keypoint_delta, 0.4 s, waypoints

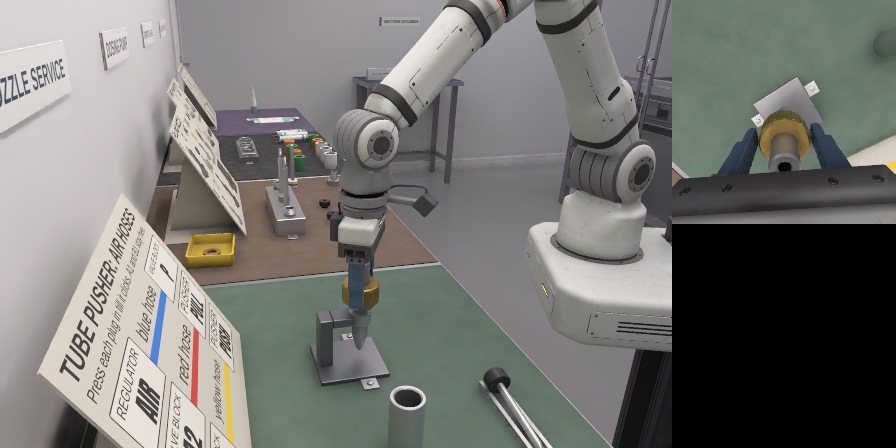R 39 380 695, -1 100 0, -24 0 -97, 61. Base. Camera 508, 0 37 93, 100 0 0

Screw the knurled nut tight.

R499500500520500476483500526 B500500500
